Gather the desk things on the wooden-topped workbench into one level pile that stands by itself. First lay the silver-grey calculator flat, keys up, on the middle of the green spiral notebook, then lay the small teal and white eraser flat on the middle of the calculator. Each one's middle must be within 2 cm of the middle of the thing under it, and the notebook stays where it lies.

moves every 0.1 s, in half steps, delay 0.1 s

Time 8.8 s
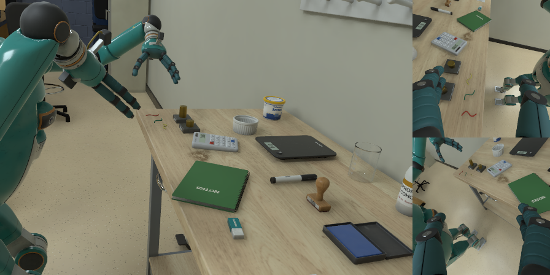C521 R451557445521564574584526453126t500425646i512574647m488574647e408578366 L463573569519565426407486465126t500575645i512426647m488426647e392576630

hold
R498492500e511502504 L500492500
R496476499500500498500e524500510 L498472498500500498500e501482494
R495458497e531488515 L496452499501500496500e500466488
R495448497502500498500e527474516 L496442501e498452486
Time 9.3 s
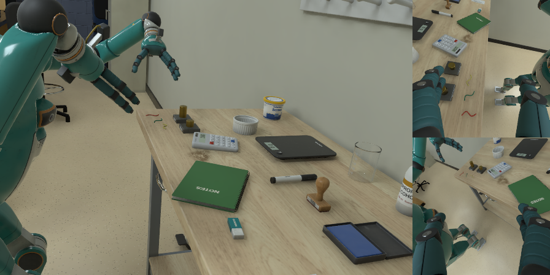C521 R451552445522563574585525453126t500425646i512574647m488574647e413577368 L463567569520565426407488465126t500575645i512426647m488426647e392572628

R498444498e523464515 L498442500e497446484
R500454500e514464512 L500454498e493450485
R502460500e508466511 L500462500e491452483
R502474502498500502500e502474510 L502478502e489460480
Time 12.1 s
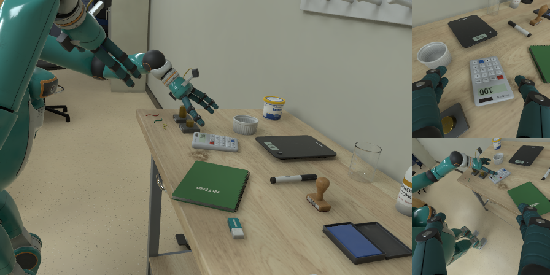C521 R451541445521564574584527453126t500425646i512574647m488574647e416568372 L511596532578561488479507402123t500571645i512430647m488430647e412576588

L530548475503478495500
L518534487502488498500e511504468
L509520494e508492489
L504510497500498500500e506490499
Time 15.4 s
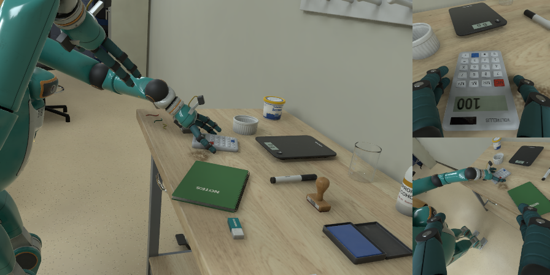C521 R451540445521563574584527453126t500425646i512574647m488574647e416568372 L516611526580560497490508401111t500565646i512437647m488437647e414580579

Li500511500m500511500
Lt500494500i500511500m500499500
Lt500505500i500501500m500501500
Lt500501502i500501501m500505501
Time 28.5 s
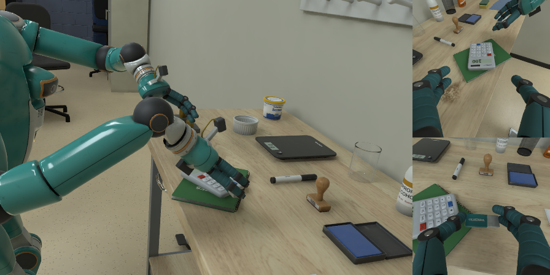C521 R521593431568564536552492415051t500465645i512527646m488538647e420589385 L486584485558561445427508432110t500564645i512437647m488437646e419565582

R473506596504464501500e517508519
R476512589504464501500e516510524
R479524579502468502500e514514524
R484526553502478500500e507514517
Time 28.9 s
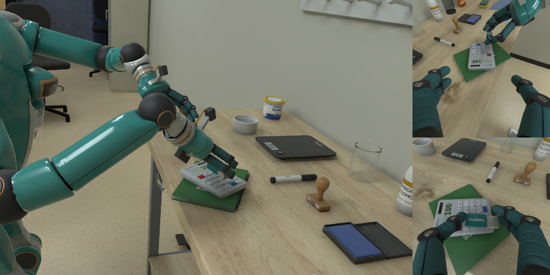C521 R515595451555564553573494432051t500465645i512527646m488538647e424591390 L486584485558561445427508432110t500564645i512437647m488437646e419564581

R492530528502488500500e500516510
R498520511500494500500e497510507
R499512504
hold
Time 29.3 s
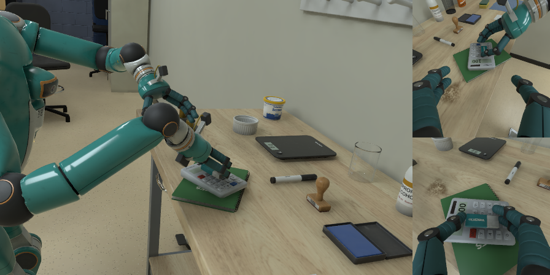C521 R513600457551564558578494438051t500465645i512527646m488538647e424593392 L486584485558561445427508432110t500564645i512437647m488437646e419564582

hold
hold
hold
R500500502
R503502504
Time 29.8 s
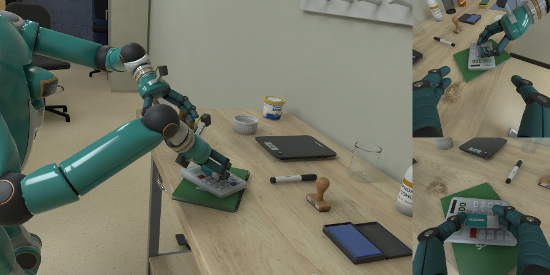C521 R513601457551564558578494438051t500465645i512527646m488538647e424593392 L486584485558561445427508432110t500564645i512437647m488437646e419565581

R503504508
R503506508
R503506508
R503506506
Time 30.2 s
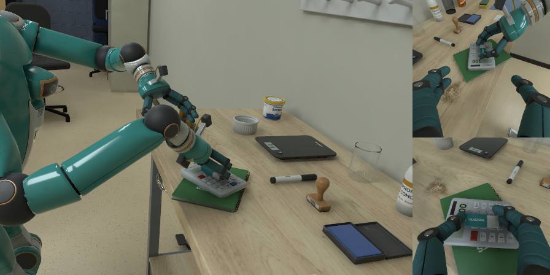C521 R514602459551564558578494438051t500465645i512527646m488538647e424594393 L486584485558561445427508432110t500564645i512437647m488437646e419565581

R503506506
R502508502
R500510500
R498512500
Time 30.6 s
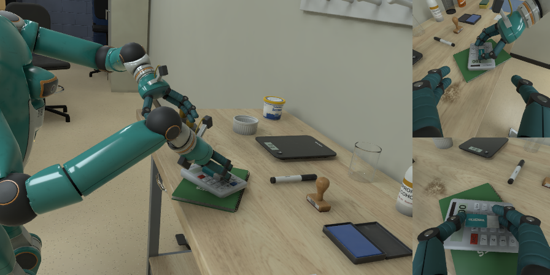C521 R514603459551564558578494438051t500465645i512527646m488538647e424594393 L486584485558561445427508432110t500564645i512437647m488437646e419565581

R500500500m500489498
hold
R500500500m500487498
Rm500489499
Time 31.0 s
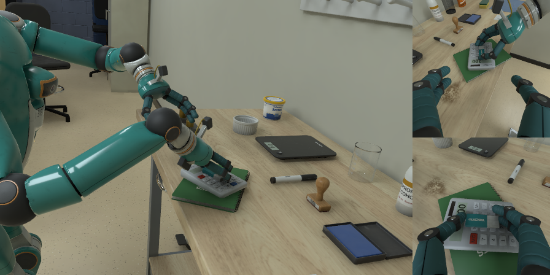C521 R514603459551564558578494438051t500465645i512527646m488538647e424594393 L486584485558561445427508432110t500564645i512437647m488437646e419565581

Rm500487498
hold
Rt500506500m500489499
Rt500503500m500496500
R500498500t500499500m500501500
Rt500498500i500502500m500502500
R500496500t500497500i500504500m500503500
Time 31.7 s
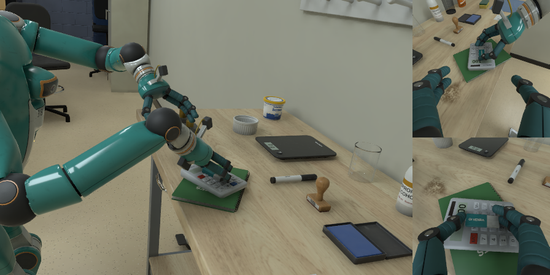C521 R514603459551564558578494438053t500463646i512527646m488539647e424594393 L486584485558561445427508432110t500564645i512437647m488437646e419565582

R500496500t500496500i500505500m500504500
R500496500t500492500i500514501m500508500
R500488500t500494500i500513501m500505500
R500476500m500501500
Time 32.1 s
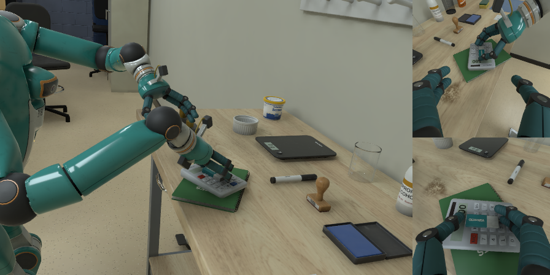C521 R514602459551564558578494438066t500458646i512536647m488545647e425593393 L486584485558561445427508432110t500564645i512437647m488437646e419565582

R499458496i500505500
R496444490
R493434469
R489430445e497468472
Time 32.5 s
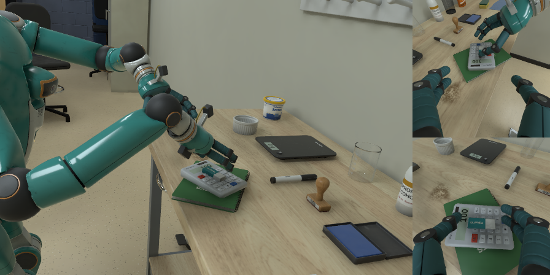C521 R514592458551564558578494438071t500456646i512543647m488545647e427588390 L486584485558561445427508432110t500564645i512437647m488437646e419565581

R485436434i500501500
R485448436
R487460447
R492472461
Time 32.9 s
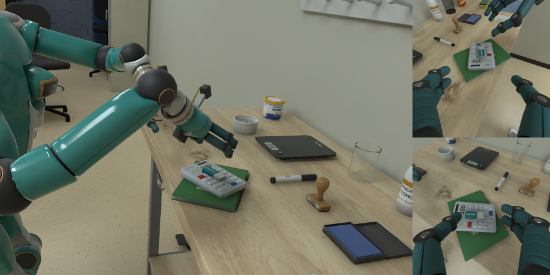C521 R511579444551564558578494438072t500456646i512544647m488545647e424582384 L486584485558561445427508432110t500564645i512437647m488437646e419565582

R496484478502500500500
hold
hold
hold
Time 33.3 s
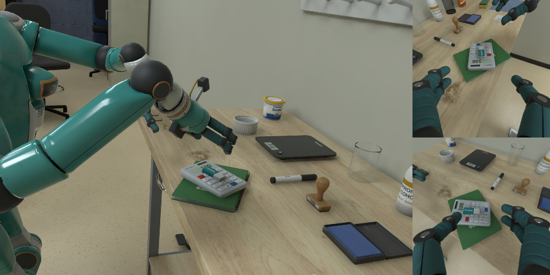C521 R510577440551563558578495438072t500456646i512544647m488545647e423581383 L486584485558561445427508432110t500564645i512437647m488437646e419565582

hold
hold
hold
hold
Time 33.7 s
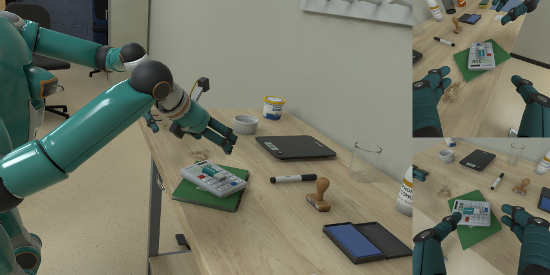C521 R510577440551563558578495438072t500456646i512544647m488545647e424581383 L486584485558561445427508432110t500564645i512437647m488437646e419565581

hold
hold
hold
hold
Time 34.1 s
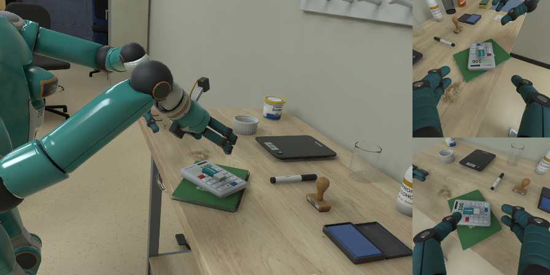C521 R510577440551563558578495438072t500456646i512544647m488545647e424581383 L486584485558561445427508432110t500564645i512437647m488437646e419565581

done
